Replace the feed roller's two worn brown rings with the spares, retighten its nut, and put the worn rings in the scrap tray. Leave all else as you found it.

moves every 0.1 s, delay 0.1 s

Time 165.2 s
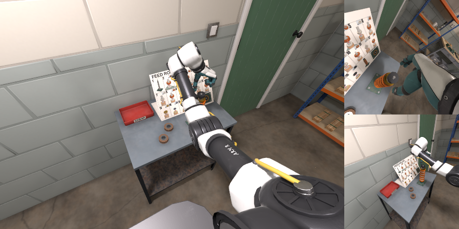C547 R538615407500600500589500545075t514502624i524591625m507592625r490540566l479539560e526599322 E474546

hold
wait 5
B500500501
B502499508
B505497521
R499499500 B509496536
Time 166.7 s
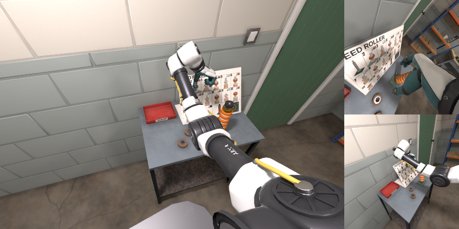C547 R538615407500600500589500545075t514502624i524591625m507592625r490540566l479539560e525599322 E474546

B518492574
B517493570
B515493564
B513494553
B510496542
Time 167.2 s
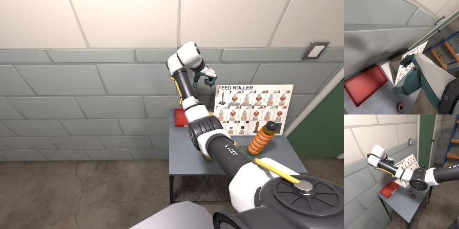C547 R538615406500600500589500545075t514502624i524591625m507592625r490540566l479539560e526599321 E474546

B507497528
B503498514
hold
hold
hold
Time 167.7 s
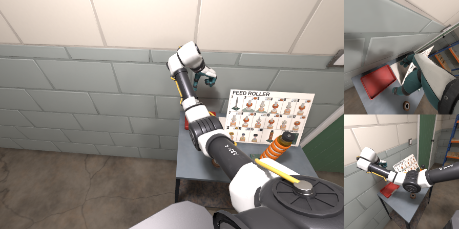C547 R538615406500600500589500545075t514502624i524591625m507592625r490540566l479539560e526599322 E474546

hold
hold
E495500
R500498498 E475501
E443503
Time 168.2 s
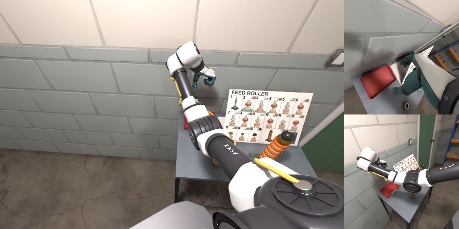C547 R536615407500600500589500546075t514502624i524591625m507592625r490540566l479539560e525599322 E473547

E410504
E388505
E384505
E399504
E431503
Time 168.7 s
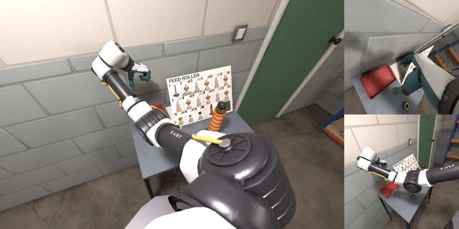C548 R449615404500600500557500582075t514502624i524591625m507592625r490540566l479539560e478599324 E445548

hold
hold
hold
hold
hold
hold
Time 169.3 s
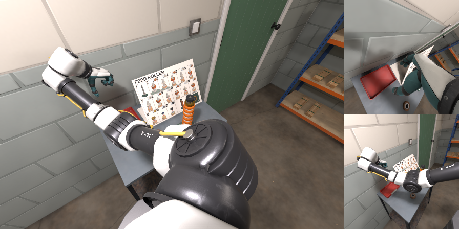C549 R418614392500600500541500591075t514502624i524591625m507592625r490540566l479539560e462598319 E434548

R504494497
R509492495501501501500
R520498492501502502500
R530509489501503503500
R539520486502504504500
R544528484502505504500
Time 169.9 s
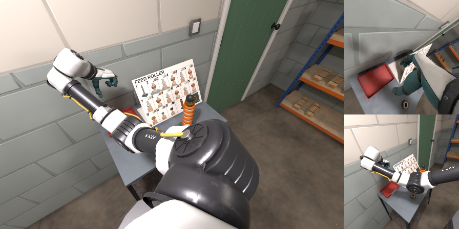C549 R427616389497600502544500590075t514502624i524591625m507592625r490540566l479539560e473608319 E434548

R546533483502505504500
R545534483502505505500
R544536483503505505500
R544536483503505504500
R543537484502505504500
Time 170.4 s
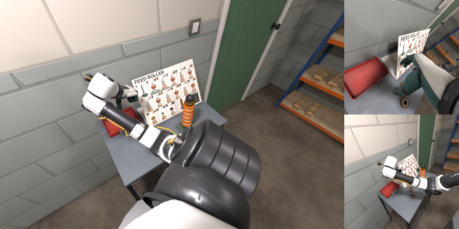C549 R447632382489599507551500586075t514502624i524591625m507592625r490540566l479539560e498621317 E434548

R542537484502505504500
R542539484503505505500
R541539484503505505500
R539540485503505504500
R536540486503505504500
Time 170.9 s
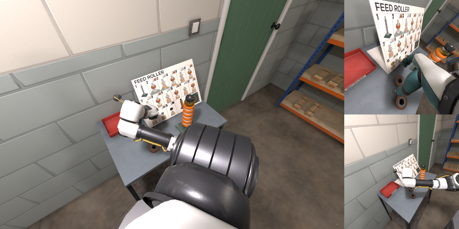C549 R470654374482597514559500581075t514502624i524591625m507592625r490540566l479539560e537622310 E434548

R530537488502504503500
R523533490502504503500
R513525494
R507519497501502501500
R501509499
